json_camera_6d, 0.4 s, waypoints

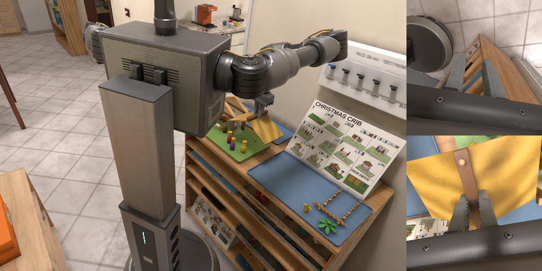R 258 -99 1206, -4 81 59, -60 -49 63, 15. L -311 -185 1456, -4 80 60, 47 -51 72, 25. Base. Camera 862, 4 -80 -59
{"right": {"position": [0.258, -0.099, 1.206], "rotation": [-0.798, 0.331, -0.503, -0.602, -0.488, 0.632], "gripper": 0.015}, "left": {"position": [-0.311, -0.185, 1.456], "rotation": [-0.882, -0.306, 0.358, 0.469, -0.514, 0.718], "gripper": 0.025}, "base": [0.000, 0.000, 0.000]}

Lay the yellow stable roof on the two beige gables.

{"right": {"position": [0.201, -0.223, 1.265], "rotation": [-0.798, 0.332, -0.503, -0.601, -0.492, 0.630], "gripper": 0.000}, "left": {"position": [-0.311, -0.186, 1.456], "rotation": [-0.882, -0.305, 0.358, 0.469, -0.515, 0.717], "gripper": 0.025}, "base": [0.000, 0.000, 0.000]}
